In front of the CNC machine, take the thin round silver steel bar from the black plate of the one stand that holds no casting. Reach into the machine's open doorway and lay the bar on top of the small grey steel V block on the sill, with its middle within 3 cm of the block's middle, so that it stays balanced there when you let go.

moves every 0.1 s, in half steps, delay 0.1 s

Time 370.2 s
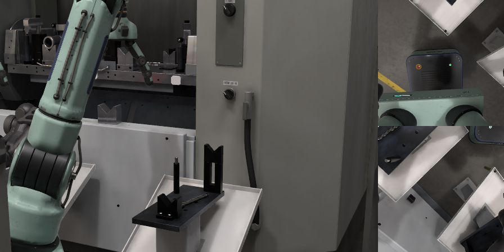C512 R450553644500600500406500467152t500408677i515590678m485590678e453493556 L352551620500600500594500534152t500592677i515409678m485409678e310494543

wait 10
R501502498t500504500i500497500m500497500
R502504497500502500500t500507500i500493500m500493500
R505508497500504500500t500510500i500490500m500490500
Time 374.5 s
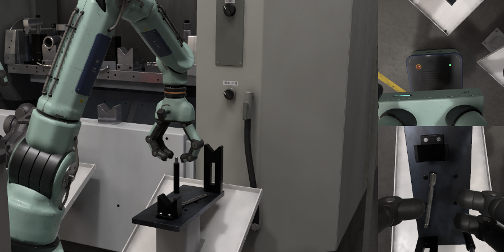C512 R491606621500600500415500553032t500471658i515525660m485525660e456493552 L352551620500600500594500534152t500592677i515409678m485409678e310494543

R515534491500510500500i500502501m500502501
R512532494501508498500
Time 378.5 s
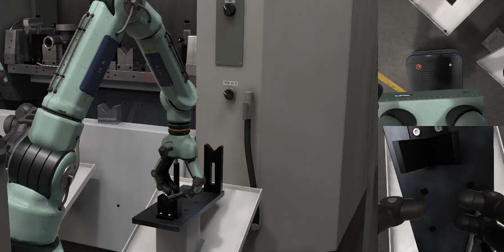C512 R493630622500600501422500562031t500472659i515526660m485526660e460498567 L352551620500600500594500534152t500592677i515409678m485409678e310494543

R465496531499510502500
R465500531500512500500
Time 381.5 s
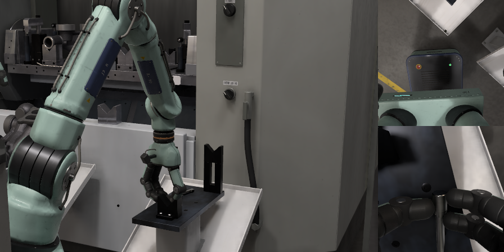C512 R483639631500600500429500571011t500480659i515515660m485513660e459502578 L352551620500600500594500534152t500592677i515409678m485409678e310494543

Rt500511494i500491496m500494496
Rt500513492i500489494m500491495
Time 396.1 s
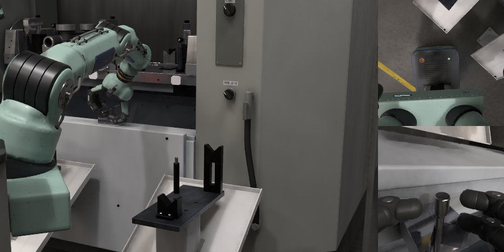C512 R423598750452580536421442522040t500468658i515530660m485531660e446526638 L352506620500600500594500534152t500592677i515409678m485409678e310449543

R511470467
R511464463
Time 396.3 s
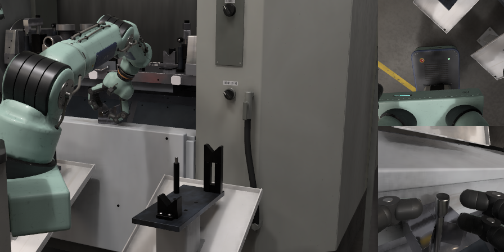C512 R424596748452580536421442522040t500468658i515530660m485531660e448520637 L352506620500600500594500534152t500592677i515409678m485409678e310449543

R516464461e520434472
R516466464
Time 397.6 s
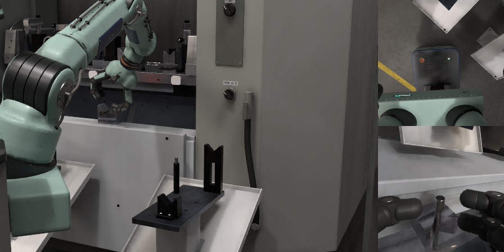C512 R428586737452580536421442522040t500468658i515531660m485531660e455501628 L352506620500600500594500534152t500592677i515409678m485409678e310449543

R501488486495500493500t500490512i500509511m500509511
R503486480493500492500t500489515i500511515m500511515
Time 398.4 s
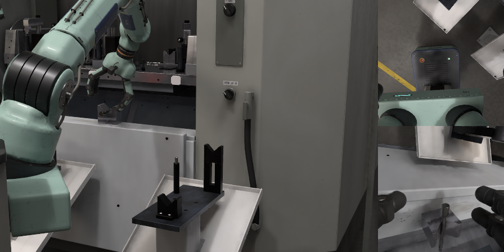C512 R430579726461588529415454526091t500442677i515555678m485555678e451489622 L352506620500600500594500534152t500592677i515409678m485409678e310449543

R508470458488500486500t500490500i500511500m500512500
R510468455490498484500t500489500i500511500m500511500
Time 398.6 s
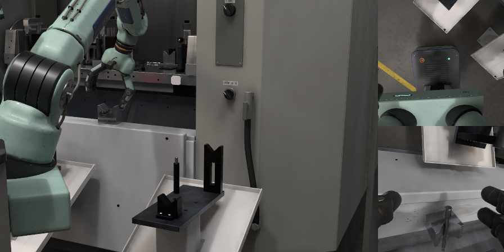C512 R431576722466590526413459528104t500436677i515562678m485563678e449485620 L352506620500600500594500534152t500592677i515409678m485409678e310449543

R510468452488498483500t500489500i500511500m500511500
R509468453487500484500t500489500i500512500m500511500
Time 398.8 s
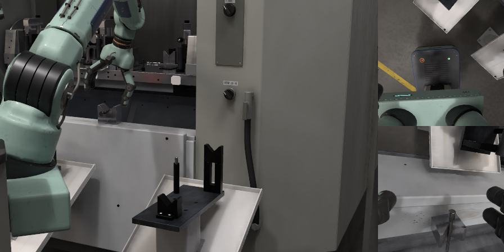C512 R432573717471593523411465529118t500429677i515569678m485570678e448481617 L352506620500600500594500534152t500592677i515409678m485409678e310449543

R509470456487500484500t500489500i500512500m500511500
R508470458487500484500t500488500i500511500m500510500
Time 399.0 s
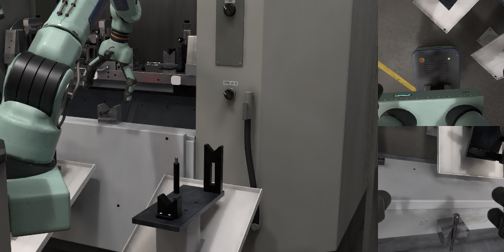C512 R433570712476595519409471530132t500422677i515577679m485577678e446477614 L352506620500600500594500534152t500592677i515409678m485409678e310449543

R507472459487498484500i500508500m500510500
R506470461488498486500t500496501i500506500
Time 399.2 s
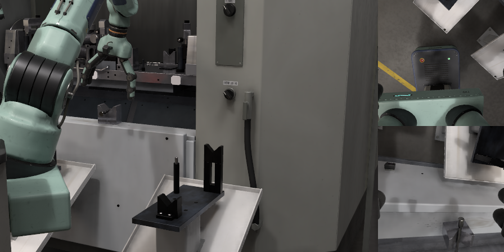C512 R434566708481597515408477532148t500414677i515585678m485584678e444474612 L352506620500600500594500534152t500592677i515409678m485409678e310449543

R506472461488500486500t500497500
R508474461490500487500i500501500
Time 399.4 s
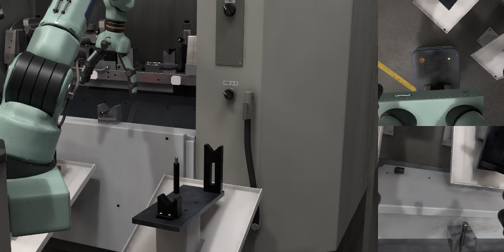C512 R435563704486598511407483532152t500410677i515590678m485590678e442471610 L352506620500600500594500534152t500592677i515409678m485409678e310449543

R506478464490500487500
R506480469490500490500
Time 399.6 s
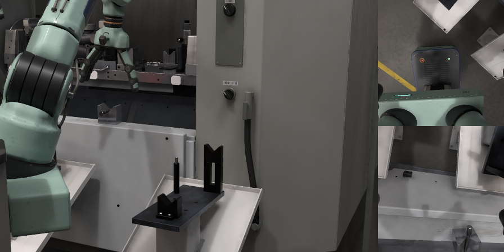C512 R436561699491599508406489532152t500409677i515591678m485591678e441469608 L352506620500600500594500534152t500592677i515409678m485409678e310449543

R506484474492500491500
R505488478493498492500
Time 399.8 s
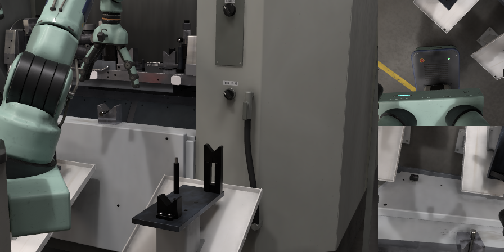C512 R437558696494600505406493533152t500408677i515591678m485591678e440467606 L352506620500600500594500534152t500592677i515409678m485409678e310449543

R502488484493498492500
R502490488
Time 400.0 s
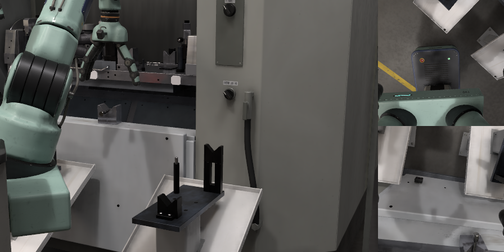C512 R437557693497600502405497532152t500408677i515591678m485591678e440466605 L352506620500600500594500534152t500592677i515409678m485409678e310449543

R502494494497500498500
hold
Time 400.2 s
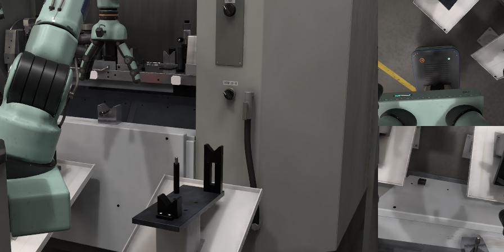C512 R437556692499600501405499532152t500408677i515591678m485591678e439466605 L352506620500600500594500534152t500592677i515409678m485409678e310449543

R500498500
hold
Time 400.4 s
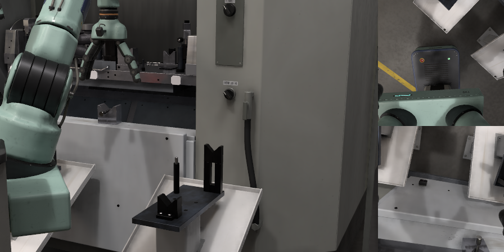C512 R438556692500600500405500532152t500408677i515591678m485591678e439466605 L352506620500600500594500534152t500592677i515409678m485409678e310449543

hold
hold
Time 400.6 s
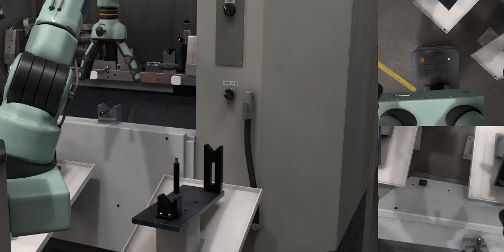C512 R438556692500600500405500532152t500408677i515591678m485591678e439466605 L352506620500600500594500534152t500592677i515409678m485409678e310449543

hold
hold
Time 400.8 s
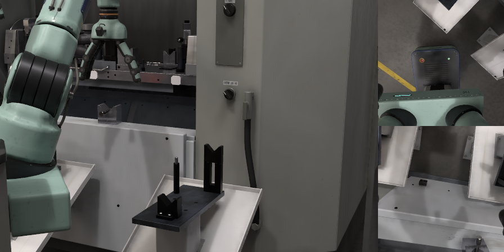C512 R438556692500600500405500532152t500408677i515591678m485591678e439466605 L352506620500600500594500534152t500592677i515409678m485409678e310449543

hold
hold
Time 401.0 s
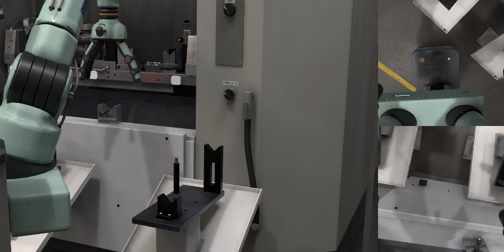C512 R438556692500600500405500532152t500408677i515591678m485591678e439466605 L352506620500600500594500534152t500592677i515409678m485409678e310449543

hold
hold
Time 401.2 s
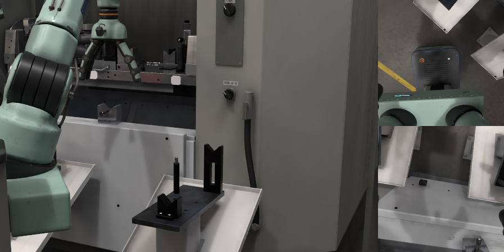C512 R438556692500600500405500532152t500408677i515591678m485591678e439466605 L352506620500600500594500534152t500592677i515409678m485409678e310449543

done
